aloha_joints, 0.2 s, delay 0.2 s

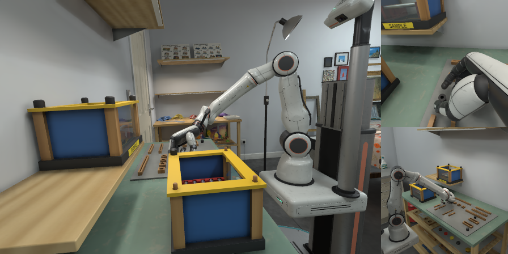R joints 20 3 124 59 53 -72, 591 34 47, 5 64 -76, 100 -3 4, 18, tips 22 38 176, 22 94 178, 9 62 106, -14 57 94, -30 56 85. Torso joints 356. Base. Camera 599 813 342, -7 -98 -18, -100 8 -5
[0.356, 0.059, 2.165, 1.037, 0.930, -1.249, 0.13, 0.022, 0.038, 0.176, 0.022, 0.094, 0.178, 0.009, 0.062, 0.106, -0.014, 0.057, 0.094, -0.030, 0.056, 0.085, 0.356, 0.000, 0.000, 0.000]

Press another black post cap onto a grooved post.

[0.355, 0.076, 2.176, 1.069, 0.919, -1.284, 0.14, 0.022, 0.038, 0.176, 0.022, 0.094, 0.178, 0.009, 0.062, 0.105, -0.014, 0.057, 0.093, -0.030, 0.056, 0.084, 0.356, 0.000, 0.000, 0.000]
